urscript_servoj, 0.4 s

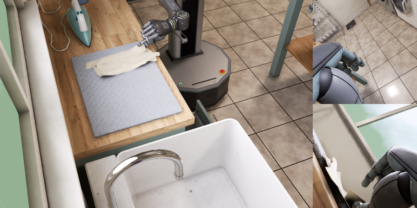R joints -2 0 94 -94 -69 60, 493 -501 909, 0 -89 -46, 57 -38 73, 19, tips 18 30 148, 19 81 150, 8 52 89, -12 48 79, -25 47 71. L joints 32 13 96 9 -91 10, 729 266 1005, 0 0 -100, -100 0 0, 114, tips 18 13 147, 25 -124 148, 5 -124 149, -15 -125 145, -33 -123 122. Torso joints 869. Camera 1721 -848 1879, -64 21 -73, 34 94 -3
servoj([-0.0427, -0.0042, 1.6401, -1.6466, -1.2086, 1.0392]) # right
rq_move(214) # right
set_thumb([0.018, 0.030, 0.148]) # right
set_index([0.019, 0.081, 0.150]) # right
set_middle([0.008, 0.052, 0.089]) # right
set_ring([-0.012, 0.048, 0.079]) # right
set_little([-0.025, 0.047, 0.071]) # right
servoj([0.5652, 0.2254, 1.6834, 0.1629, -1.5810, 0.1775]) # left
rq_move(0) # left
set_thumb([0.018, 0.013, 0.147]) # left
set_index([0.025, -0.124, 0.148]) # left
set_middle([0.005, -0.124, 0.149]) # left
set_ring([-0.015, -0.125, 0.145]) # left
set_little([-0.033, -0.123, 0.122]) # left
set_torso([0.869])

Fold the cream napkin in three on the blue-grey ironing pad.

servoj([-0.0439, 0.0037, 1.6373, -1.6402, -1.2091, 1.0430]) # right
rq_move(240) # right
set_thumb([0.018, 0.038, 0.148]) # right
set_index([0.019, 0.071, 0.150]) # right
set_middle([0.007, 0.052, 0.089]) # right
set_ring([-0.012, 0.048, 0.078]) # right
